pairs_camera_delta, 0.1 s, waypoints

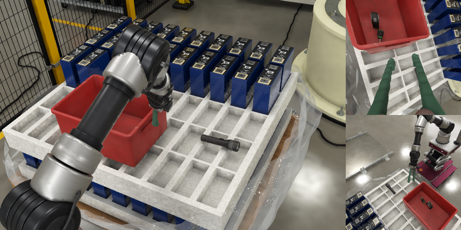R -49 1 1446, -1 31 95, 48 -83 28, 52. Camera 1558, -6 -78 -63

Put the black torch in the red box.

position x=+92 y=+43 z=-5 rotation rx=+8.2 ry=+1.4 rz=-6.3
